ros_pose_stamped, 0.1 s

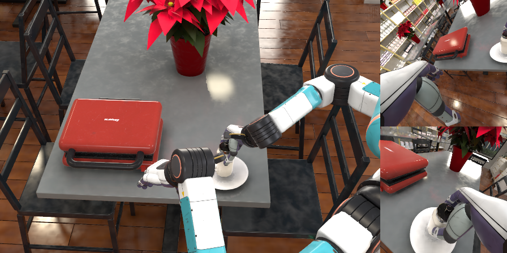R 553 113 99, 19 28 -94, 82 -58 0, 46, tips 15 13 123, 21 74 123, 4 75 123, -12 67 120, -28 69 107. L 447 413 243, 0 0 -100, -100 0 0, 93, tips 15 10 122, 21 -103 119, 4 -105 123, -13 -106 119, -28 -102 98. Camera -183 890 1173, 56 -49 -67, -66 -75 -1
right_pose: {position: {x: 0.5532, y: 0.1125, z: 0.0986}, orientation: {x: -0.874, y: -0.453, z: -0.154, w: 0.082}}
right_gripper: {position: 0.0459}
right_thumb: {thumb_x: 0.0147, thumb_y: 0.0132, thumb_z: 0.1228}
right_index: {index_x: 0.0211, index_y: 0.0736, index_z: 0.1230}
right_middle: {middle_x: 0.0039, middle_y: 0.0746, middle_z: 0.1230}
right_ring: {ring_x: -0.0124, ring_y: 0.0674, ring_z: 0.1199}
right_little: {little_x: -0.0281, little_y: 0.0691, little_z: 0.1074}
left_pose: {position: {x: 0.4468, y: 0.4133, z: 0.2430}, orientation: {x: 0.707, y: -0.707, z: 0.000, w: 0.001}}
left_gripper: {position: 0.0931}
left_thumb: {thumb_x: 0.0150, thumb_y: 0.0097, thumb_z: 0.1220}
left_index: {index_x: 0.0213, index_y: -0.1034, index_z: 0.1191}
left_middle: {middle_x: 0.0040, middle_y: -0.1049, middle_z: 0.1229}
left_ring: {ring_x: -0.0126, ring_y: -0.1056, ring_z: 0.1194}
left_little: {little_x: -0.0284, little_y: -0.1015, little_z: 0.0984}

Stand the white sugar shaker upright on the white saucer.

right_pose: {position: {x: 0.5541, y: 0.1117, z: 0.0938}, orientation: {x: -0.874, y: -0.453, z: -0.154, w: 0.082}}
right_gripper: {position: 0.0311}
right_thumb: {thumb_x: 0.0171, thumb_y: 0.0486, thumb_z: 0.1111}
right_index: {index_x: 0.0201, index_y: 0.0492, index_z: 0.1169}
right_middle: {middle_x: 0.0048, middle_y: 0.0599, middle_z: 0.1188}
right_ring: {ring_x: -0.0124, ring_y: 0.0657, ring_z: 0.1193}
right_little: {little_x: -0.0280, little_y: 0.0689, little_z: 0.1074}
left_pose: {position: {x: 0.4467, y: 0.4133, z: 0.2430}, orientation: {x: 0.707, y: -0.707, z: 0.000, w: 0.000}}
